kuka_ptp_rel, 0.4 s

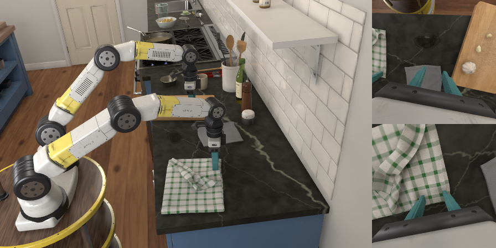R joints -16 60 -3 50 -7 72 28, 760 10 16, 0 0 -100, 19 98 0, 53. L joints 12 40 4 62 -12 77 -18, 704 302 138, 0 0 -100, 20 98 0, 49. Camera 582 -1185 939, 5 86 -51, 99 -10 -7

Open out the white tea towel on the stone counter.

R: PTP_REL {A1 -0.42, A2 0.81, A3 0.01, A4 -1.36, A5 0.05, A6 0.61, A7 0.37}
R: GRIP(52.9)
